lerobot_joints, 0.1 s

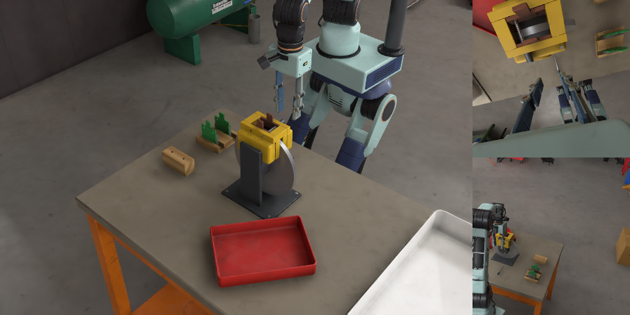R joints -24 20 -2 99 1 62 16, 470 180 1034, -2 0 -100, 10 -100 0, 44. Torso joints 355. Camera 1369 983 1839, -51 -58 -63, -74 67 -2
{"j1.pos": -23.5, "j2.pos": 20.4, "j3.pos": -1.8, "j4.pos": 98.9, "j5.pos": 1.0, "j6.pos": 61.6, "j7.pos": 15.6, "grip.pos": 32, "t1.pos": 354.7}

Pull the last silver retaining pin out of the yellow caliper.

{"j1.pos": -23.8, "j2.pos": 21.9, "j3.pos": -1.7, "j4.pos": 90.2, "j5.pos": 0.8, "j6.pos": 68.3, "j7.pos": 16.2, "grip.pos": 32, "t1.pos": 354.7}
